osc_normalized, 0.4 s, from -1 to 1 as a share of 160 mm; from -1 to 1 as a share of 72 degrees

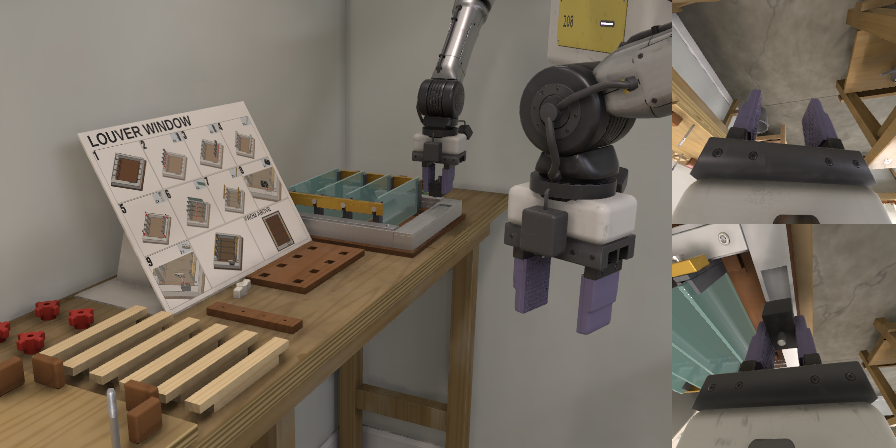R 171 -462 95, 0 0 -100, -83 55 0, 27. L 266 401 195, 0 1 -100, -57 82 1, 52. Base. Camera 527 1003 453, -10 -95 -28, -99 10 0

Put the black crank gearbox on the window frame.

[-0.055, -0.081, -0.116, 0.000, 0.000, 0.000, 1.00, 0.000, 0.000, 0.000, 0.000, 0.000, 0.000, -0.11, 0.000, 0.000, 0.000]
